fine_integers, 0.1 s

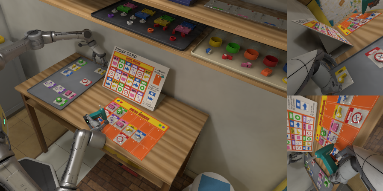R 526 -132 103, -11 99 2, 48 7 -88, 42, tips 14 26 137, 29 105 137, 5 63 129, -14 65 127. L 785 376 67, 0 0 -100, -54 84 0, 54, tips 13 -16 134, 26 -86 135, 7 -85 135, -11 -43 71. Base. Camera 282 -952 1063, 43 60 -68, 86 -51 9
52623,-13210,10253,-14884,-4688,-3095,4212,1426,2587,13679,2925,10494,13709,455,6343,12872,-1404,6481,12674,78490,37566,6720,8813,-30137,-49,5361,1290,-1579,13372,2581,-8572,13505,735,-8549,13493,-1084,-4313,7083,0,0,0

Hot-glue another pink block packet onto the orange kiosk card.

52580,-13155,10126,-14889,-4709,-3117,2711,2199,6831,12191,2925,10725,13636,532,4804,11989,-1179,4805,11855,78449,37568,6065,8818,-30129,-46,5360,1242,-1506,13382,2581,-8636,13503,736,-8542,13494,-1086,-4309,7089,0,0,1
